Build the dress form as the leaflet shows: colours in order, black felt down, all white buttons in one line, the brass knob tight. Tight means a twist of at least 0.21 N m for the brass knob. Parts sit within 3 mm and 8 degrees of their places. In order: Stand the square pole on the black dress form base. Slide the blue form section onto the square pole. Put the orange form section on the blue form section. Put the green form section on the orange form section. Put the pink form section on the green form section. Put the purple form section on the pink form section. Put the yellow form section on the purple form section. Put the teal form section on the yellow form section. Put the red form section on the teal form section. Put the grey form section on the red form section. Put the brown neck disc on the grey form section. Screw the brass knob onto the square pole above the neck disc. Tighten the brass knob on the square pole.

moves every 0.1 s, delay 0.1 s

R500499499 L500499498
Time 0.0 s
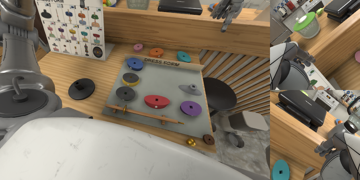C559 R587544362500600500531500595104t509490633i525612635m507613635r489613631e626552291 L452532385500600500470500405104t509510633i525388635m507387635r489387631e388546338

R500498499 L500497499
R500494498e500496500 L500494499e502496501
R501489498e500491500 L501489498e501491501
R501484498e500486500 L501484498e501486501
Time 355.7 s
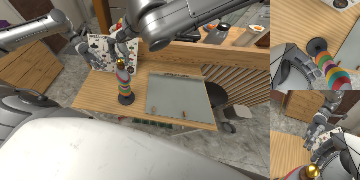C559 R482570332502600496414504551045t514520634i525581636m506581636r489544571e588496304 L453589348578510438506401491027t514476635i525432637m507434637r489457572e360548306

R500499500498456501500e507566527
R501500500498454500500
R501500500497450501500
R499498498497447501500
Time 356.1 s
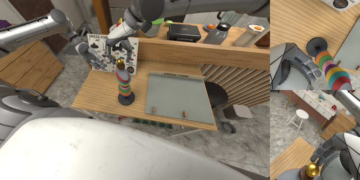C559 R482570333504600497401503487045t514520634i525581636m506581636r489544571e586520313 L453589348578510438506401492027t514476635i525432637m507434637r489457572e360548305

R498498497497445501500
R499499498497445500500e444519514
R499499499497445500500e439507509
R499499499497445500500e437491503
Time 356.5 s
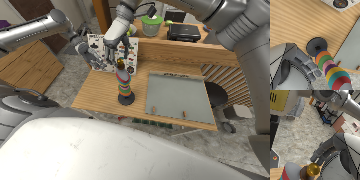C559 R483569333504600496442499419045t514520634i525581636m506581636r489544571e566530319 L453589348578510438506401491027t514476635i525432637m507434637r489457572e360548305

R500500498497445500500e438472496
R500499498498446501500e440461490
R499498498498446501500e441457483
R499498498498446501500e441451476
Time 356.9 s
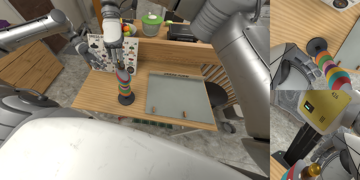C559 R482569333503600495519495402045t514520634i525581636m506581636r489544571e543515316 L453589348578510438506401492027t514476635i525432637m507434637r489457572e360548305

R500498499498459501500e454460477
R501498499500480499500
hold
hold
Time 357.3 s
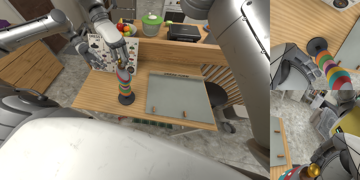C559 R482569334504600494563493423045t514520634i525581636m506581636r489544571e533505311 L453589348578510438506401491027t514476635i525432637m507434637r489457572e361548306

hold
hold
hold
hold
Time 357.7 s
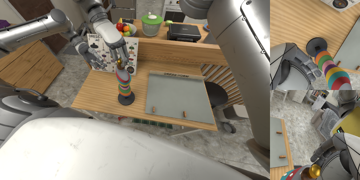C559 R482569334505600495563493422045t514520634i525581636m506581636r489544571e532505310 L453589348578510438506401492027t514476635i525432637m507434637r489457572e360548306

R501499498
R501499498
hold
hold
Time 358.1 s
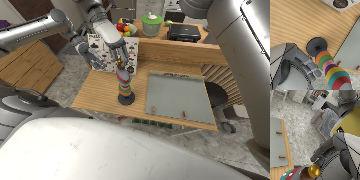C559 R482569334505600495563493422045t514520634i525581636m506581636r489544571e532505310 L453589348578510438506401492027t514476635i525432637m507434637r489457572e361548306

R501499497501497502500
R501499497502493504500
R502499496503489505500e506495499
R503499495504486506500e509493499
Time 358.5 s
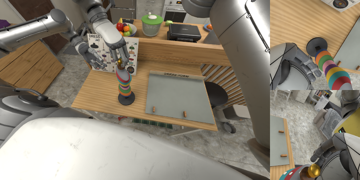C559 R482569334502600497568497427045t514520634i525581636m506581636r489544571e535503310 L453589348578510438506401492027t514476635i525432637m507434637r489457572e361548306

R503499496505485507500e512493500
R502499496505485507500
R503499496505485507500
R503499496505485506500
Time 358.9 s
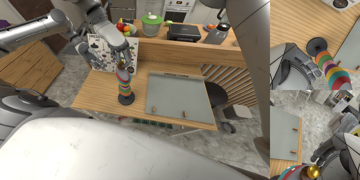C559 R482569333492600503582509444045t514520634i525581636m506581636r489544571e542500310 L453589348578510438506401491027t514476635i525432637m507434637r489457572e361548306

R503499497504487505500
R502499497503490505500
R501499497502493504500
R502499498501495502500
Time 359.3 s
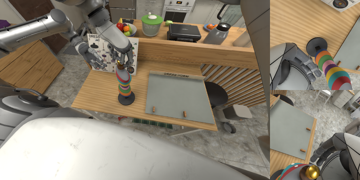C559 R482569332483598507590518460045t514520634i525581636m506581636r489544571e547499311 L453589348578510438506401491027t514476635i525432637m507434637r489457572e361548306

R502499498501497501500e500498499
hold
hold
hold
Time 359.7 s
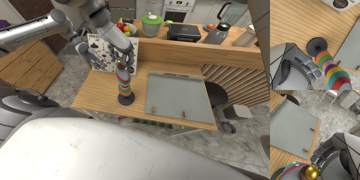C559 R482569332481598507591520464045t514520634i525581636m506581636r489544571e548498310 L453589348578510438506401491027t514476635i525432637m507434637r489457572e361548306

hold
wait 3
R502500499
hold
hold
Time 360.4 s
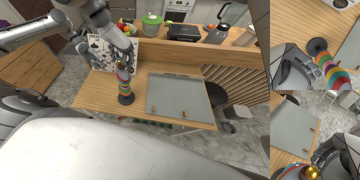C559 R483569332481598507591520464045t514520634i525581636m506581636r489544571e548498310 L453589348578510438506401491027t514476635i525432637m507434637r489457572e361548306

hold
Rt503516500i501492500m501492501
Ri501493501m501493501
Rt502514500i501494501m501492501
Rt502511499i499493500m500491499
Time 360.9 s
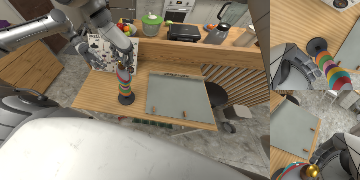C559 R483569332481598507591520464025t516534634i526575637m507574637r489544571e548498310 L453589348578510438506401491027t514476635i525432637m507434637r489457572e361548306

R501499498t501509500i499491499m499490499
Rt502512498i499490499m499490498
Rt503515496i499489498m499489497
Rt503515496m500488496
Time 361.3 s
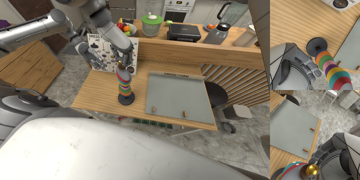C559 R482569332481598507591520464021t516534636i526570637m506570638r489544571e548498310 L453589348578510438506401491027t514476635i525432637m507434637r489457572e361548306

Rt503514497i498491498
Rt503514496
Rt503514496
hold
R501499498500501500500
R500499498500509500500
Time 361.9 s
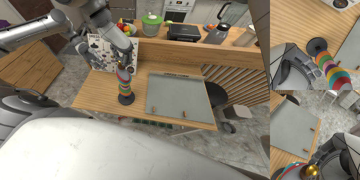C559 R482569332481598507591520464021t515532636i526569637m507569637r489544571e548498310 L453589348578510438506401492027t514476635i525432637m507434637r489457572e361548306

R500499498500519500500
R500499497500530500500e496499499
R500499497500538500500
R500499497500541500500e500497499
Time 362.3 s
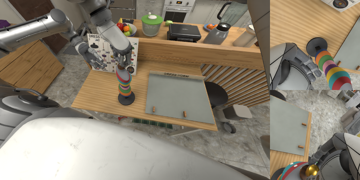C559 R482569332485598513574520435021t515532636i526569637m507569637r489544571e548497310 L453589348578510438506401492027t514476635i525432637m507434637r489457572e361548306

R500500497500541500500
R500499497500541500500e506495498
R499499498499541501500e511500501
R499499499499541501500e519509506
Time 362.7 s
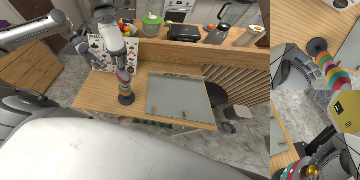C559 R482569332496598520522520405021t515532636i526569637m507569637r489544571e551495309 L453589348578510438506401491027t514476635i525432637m507434637r489457572e361548306

R499499499500542501500e523512507
R500499499500541501500e525511505
R500499499500541501500
R499499499500541501500
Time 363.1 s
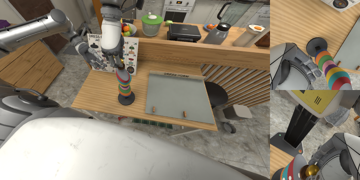C559 R482569332508598518463520409021t515532636i526569637m507568637r489544571e561497310 L453589348578510438506401492027t514476635i525432637m507434637r489457572e360548306

R499499499500541501500e520494496
R499499499500541501500
R500500500500542501500
R500499500500542501500e501468479
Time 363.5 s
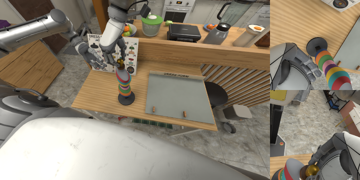C559 R481570332517598510417520448021t515532636i526569637m507568637r489544571e568490305 L453589348578510438506401492027t514476635i525432637m507434637r489457572e360548306

R500499500501541501500
R500499499501541500500e482459470
R501499500501541500500e476460468
R501500500501541500500
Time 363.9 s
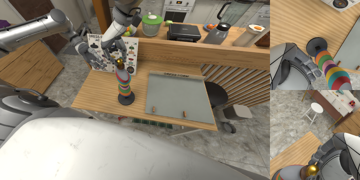C559 R481570332520598497402520507021t515532636i526569637m507568637r489544571e561473293 L453589348578510438506401491027t514476635i525432637m507434637r489457572e360548306

R501500500501541500500e456464461
R501499500501541500500e450470460
R502499500501541500500e446477459
R503499500501541500500e445484461
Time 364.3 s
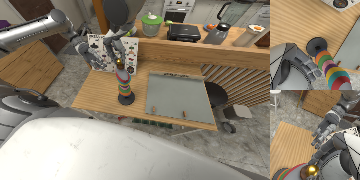C559 R481570332515598486424520562021t515532636i526569637m507568637r489544571e542460276 L453589348578510438506401492027t514476635i525432637m507434637r489457572e360548306

R503499499501541499500e449491465
R503499499501537499500e459497474
R503499499501522499500
hold
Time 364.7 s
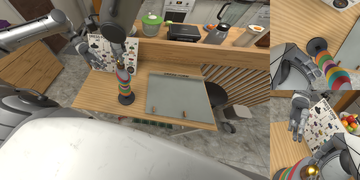C559 R481570333505598480469521593021t515532636i526569637m507568637r489544571e526457265 L453589348578510438506401491027t514476635i525432637m507434637r489457572e361548306

hold
hold
hold
hold
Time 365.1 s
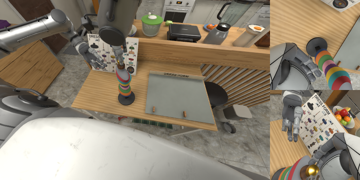C559 R481570333505598480471520593021t515532636i526569637m507568637r489544571e525457264 L453589348578510438506401492027t514476635i525432637m507434637r489457572e361548306

hold
R500499498
hold
hold
hold
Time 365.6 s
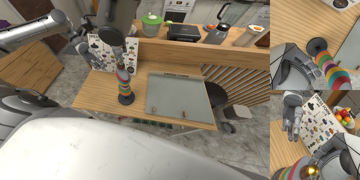C559 R481570333505598480471520593021t515532636i526569637m507568637r489544571e525457264 L453589348578510438506401492027t514476635i525432637m507434637r489457572e361548306

Re510502510
Re522502517
Re529504522
Re533507526
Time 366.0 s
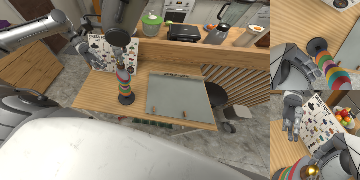C559 R481570333506598480471520593021t515532636i526569637m507568637r489544571e533457269 L453589348578510438506401491027t514476635i525432637m507434637r489457572e361548306

R501499498e537511530
Re539515534
Re540521536
Re540526537
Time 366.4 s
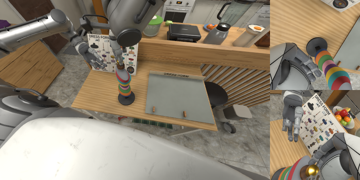C559 R481570333506598481471520594021t515532636i526569637m507568637r489544571e549463281 L453589348578510438506401491027t514476635i525432637m507434637r489457572e361548306

Re538531537
Re534535536
Re531540534
R501500498500505500500e518531525
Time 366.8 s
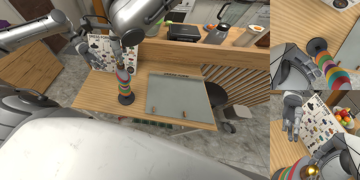C559 R481570332505598481471520594021t515532636i526569637m507568637r489544571e565477296 L453589348578510438506401491027t514476635i525432637m507434637r489457572e360548306

R501500498500514500500e499512510
R500500497500525500500
R501499497500534500500
R502499498500539500500e469488492
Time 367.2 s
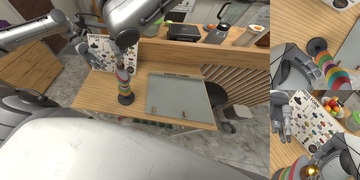C559 R481570332498598480504520598021t515532636i526569637m507568637r489544571e561477297 L453589348578510438506401491027t514476635i525432637m507434637r489457572e360548306

R502499498500540500500
R502499498500541499500
R503499498500541499500
R502499497500541499500e466497492
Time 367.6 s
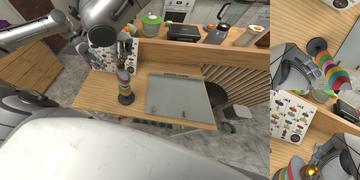C559 R481570333487598484560521578021t515532636i526569637m507568637r489544571e548474293 L453589348578510438506401492027t514476635i525432637m507434637r489457572e361548306

R502499497500541499500
R501499497500537499500
R501499497500530499500e485509505
R501499498500519500500e495511510
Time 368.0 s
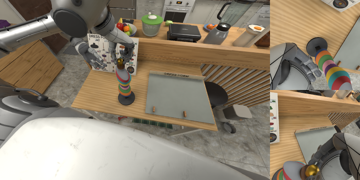C559 R482569333481598493591520536021t515532636i526569637m507568637r489544571e539474292 L453589348578510438506401491027t514476635i525432637m507434637r489457572e361548306

R501499499500508500500
hold
hold
hold
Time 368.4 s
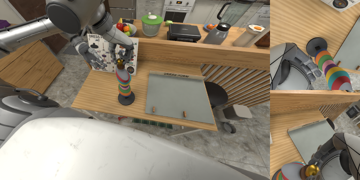C559 R481570333481598495594520529021t515532636i526569637m507568637r489544571e539475293 L453589348578510438506401491027t514476635i525432637m507434637r489457572e360548306

hold
hold
Rt498485499i500508500m500508500
Rt497483499i499507500m500507499
Rt497482499i498507500m499507499
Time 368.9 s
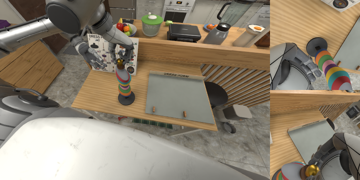C559 R481570333481598495593520529028t515527635i525572637m507571637r489544571e539475293 L453589348578510438506401492027t514476635i525432637m507434637r489457572e361548306

Rt498487498i499508499m500508499
R501499498t500499499i500506499m500507500
Rt501505500i501504499
Rt501507501m500502500
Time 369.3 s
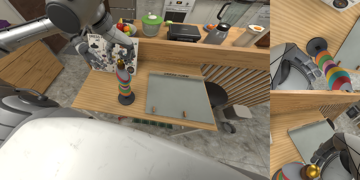C559 R481570333481598495593520529052t512513634i524581636m506580636r489544571e539475293 L453589348578510438506401491027t514476635i525432637m507434637r489457572e361548306

Rt501505500
Rm500500499
hold
hold
R501499499500488500500
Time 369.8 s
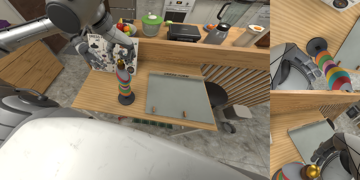C559 R481570333481598495593520529046t514520634i525581636m506581635r489544571e539475293 L453589348578510438506401491027t514476635i525432637m507434637r489457572e361548306

R501499499500474500500
R502499499500460500500
R502499500500451501500
R501499500500447501500
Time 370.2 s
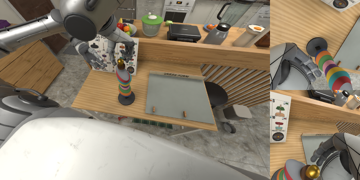C559 R482569333487598485564520574046t514520634i525581636m506581635r489544571e549476296 L453589348578510438506401491027t514476635i525432637m507434637r489457572e361548306

R500500500500446501500e539513511
R499500499500445501500
R499500499500446501500
R499500499500446501500e538524513
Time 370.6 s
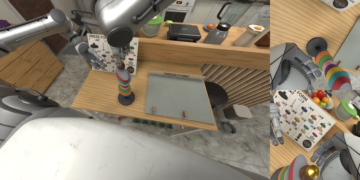C559 R481569333502598480491521597046t514520634i525581636m506581635r489544571e566482300 L453589348578510438506401491027t514476635i525432637m507434637r489457572e360548306

R500500498499445502500
R500499498499445502500
R500499498500446501500e521529513
R499499498500446501500
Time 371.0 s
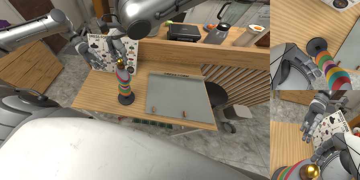C559 R482570332517598487422521559046t514520634i525581636m506581635r489544571e578493305 L453589348578510438506401491027t514476635i525432637m507434637r489457572e360548306

R499499498499446501500
R500500497498446501500
R500500497498446501500
R500499497499445501500e480537518
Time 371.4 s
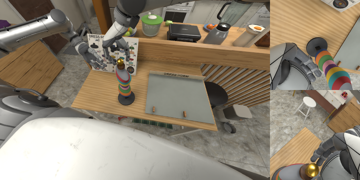C559 R482570333520598502403520484046t514520634i525581636m506581635r489544571e579510313 L453589348578510438506401491027t514476635i525432637m507434637r489457572e360548306

R500499496499445500500
R501499496499446500500
R501499497499446499500e464521510
R501500497499446499500
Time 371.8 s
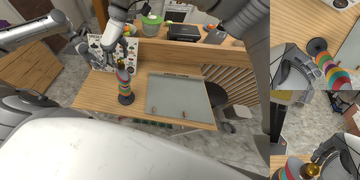C559 R482570333512598516445520419046t514520634i525581636m506581635r489544571e568521318 L453589348578510438506401491027t514476635i525432637m507434637r489457572e360548306

R501500496499445499500e463494501
R502499497499445499500e464469494
R502498497500445499500e465462490
R502498497500445499500e467462487
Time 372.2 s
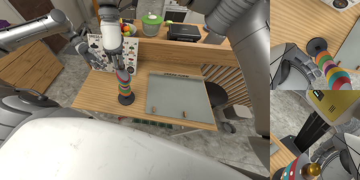C559 R482570333496598519522520405046t514520634i525581636m506581635r489544571e555513316 L453589348578510438506401492027t514476635i525432637m507434637r489457572e360548305

R502499498500446499500e471464485
R503499499500446500500e478471487
R503499499500448500500e489486493
R503498499500456499500
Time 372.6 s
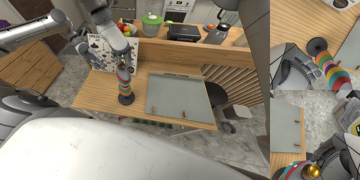C559 R482570333483598510584520450046t514520634i525581636m506581635r489544571e548501312 L453589348578510438506401491027t514476635i525432637m507434637r489457572e361548306

R502499499500467499500
R501500499500482500500
R501499498501494500500
R500499497501499500500
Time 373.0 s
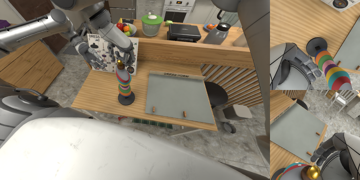C559 R482570333481598504596519478046t514520634i525581636m506581635r489544571e549503312 L453589348578510438506401492027t514476635i525432637m507434637r489457572e360548306

hold
R501499498
hold
R502499499
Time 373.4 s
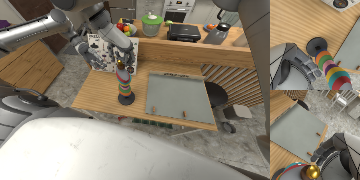C559 R482570333481598505596519478046t514520634i525581636m506581635r489544571e549502312 L453589348578510438506401491027t514476635i525432637m507434637r489457572e361548306

R502499499
R502499499
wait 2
Rt501507500i500492499m500492500
Rt503516501i502493501m501493502
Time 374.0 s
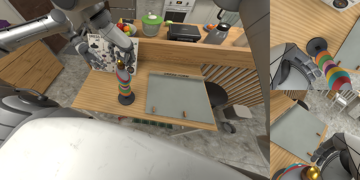C559 R482570333481598505596519478045t514520634i525581636m506581635r489544571e549502312 L453589348578510438506401491027t514476635i525432637m507434637r489457572e361548306

Rt503516501i501493501m500493502
Rt502511500i500494500m500492500
Rt502509499i499491499m500490498
Rt502512498i499492499m500489498
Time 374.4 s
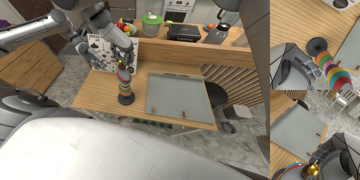C559 R482570333481598505596519478023t516533635i526571636m507573637r489544571e549502312 L453589348578510438506401491027t514476635i525432637m507434637r489457572e361548306

Rt503516496i499492499m500489497
Ri499492499m499489497
Ri498491498m499489496
hold
hold
